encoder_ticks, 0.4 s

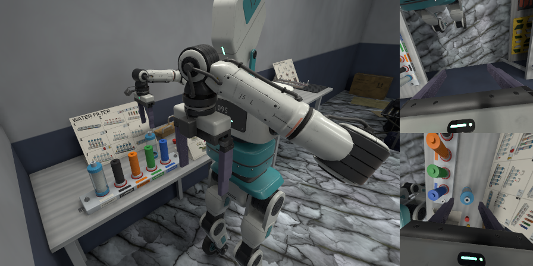R joints 91 121 -76 129 -81 101 8, 202 -493 1022, 0 0 -100, 1 -100 0, 76. L joints 110 37 -73 98 112 -115 69, 405 170 1185, 0 0 -100, 0 100 0, 128. Torso joints 391. Base. Camera 669 468 1516, -58 -66 -48, -74 67 -2
3080,3422,1180,3511,1123,3199,2140,76,3301,2471,1214,3167,3323,739,2828,128,391,0,0,2048

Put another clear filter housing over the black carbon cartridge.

3074,3453,1113,3523,1082,3139,2122,76,3297,2473,1212,3173,3321,743,2829,128,395,0,0,2048
